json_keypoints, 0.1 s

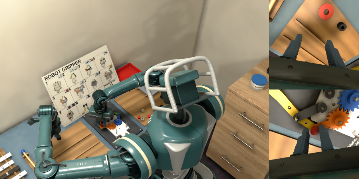R 453 69 39, 0 0 -100, -79 -62 0, 23. L 479 337 108, 0 0 -100, 51 -86 0, 52. Base. Camera -429 694 1386, 51 -49 -71, -67 -74 3
{"right": {"points": [452.5, 69.9, 159.2, 469.4, 82.6, 39.2, 435.7, 56.1, 39.3]}, "left": {"points": [479.8, 337.1, 228.2, 497.6, 306.0, 108.1, 460.8, 368.3, 108.3]}, "base": [0.0, 0.0, 0.000]}

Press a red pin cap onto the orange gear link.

{"right": {"points": [452.6, 70.0, 160.2, 471.8, 84.4, 40.1, 433.4, 54.3, 40.3]}, "left": {"points": [479.7, 337.1, 228.0, 497.6, 306.0, 107.9, 460.8, 368.3, 108.1]}, "base": [0.0, 0.2, 0.000]}
